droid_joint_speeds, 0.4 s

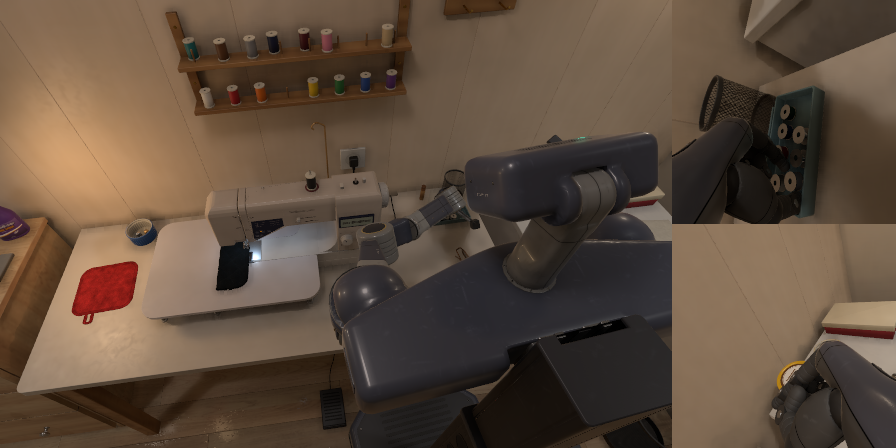R joints 22 19 3 125 -4 -79 71, 500 -385 1031, 83 18 -52, 21 -98 -1, 0, tips 22 44 81, 17 48 125, 6 44 75, -10 40 66, -22 38 59. L joints -26 63 -72 34 31 -46 15, 575 -200 759, 25 23 -94, -62 78 3, 14, tips 15 -27 125, 15 -66 125, 6 -44 74, -10 -40 66, -21 -39 60. Torso joints 544. Base. Camera -182 304 1749, 63 -11 -77, -22 -97 -4

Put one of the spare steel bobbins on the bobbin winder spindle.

[0.00, 0.00, 0.00, 0.00, 0.00, 0.00, 0.00, 1.00, 0.000, 0.000, 0.000, 0.000, 0.000, 0.000, 0.000, 0.000, 0.000, 0.000, 0.000, 0.000, 0.000, 0.000, 0.000, -0.08, 0.04, 0.04, -0.14, 0.11, -0.04, -0.13, 0.85, 0.000, -0.001, -0.003, 0.000, 0.000, 0.000, 0.000, 0.000, 0.000, 0.000, 0.000, 0.000, 0.000, 0.000, 0.000, 0.000, 0.000, 0.000, 0.000]
